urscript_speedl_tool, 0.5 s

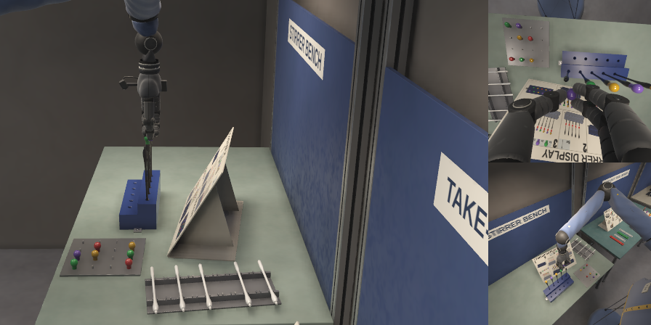R -258 561 1788, 0 100 0, -8 0 100, 8, tips 0 -16 177, 15 15 178, -15 14 178. Base. Camera 866, 1 34 94, 100 -3 0

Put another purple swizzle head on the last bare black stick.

speedl(in_tool([0.022, -0.014, 0.010, 0.00, 0.00, 0.00]), a=5)
rq_move(255)
set_thumb([0.000, 0.000, 0.000])
set_index([0.000, 0.000, 0.000])
set_middle([0.000, 0.000, 0.000])
set_base([0.000, 0.000, 0.000])
